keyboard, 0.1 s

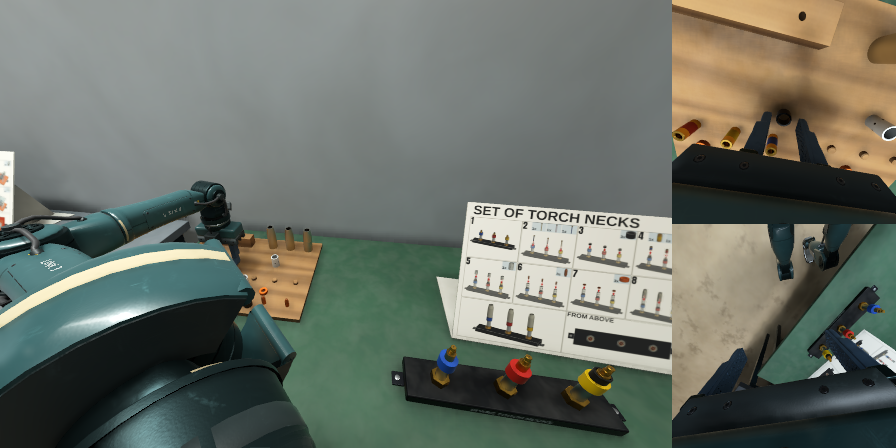R 326 147 -57, 0 100 0, -64 0 77, 110. L -315 448 523, 0 100 0, 99 0 -14, 35. Base. Head 50 32. Camera 488, 0 53 85, 100 0 0

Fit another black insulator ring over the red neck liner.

L> f3
